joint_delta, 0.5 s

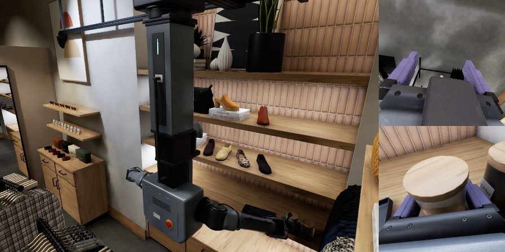R joints 69 42 -116 56 23 -24 -75, 772 -429 39, 96 -12 -26, -12 -99 0, 80. L joints 40 71 -62 124 -81 -23 137, 315 340 -8, 0 0 -100, 0 -100 0, 94. Torso joints 521. Base. Camera -749 -739 1131, 74 62 -27, 64 -76 0

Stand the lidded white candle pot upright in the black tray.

R538535508569473482480490 B500500500
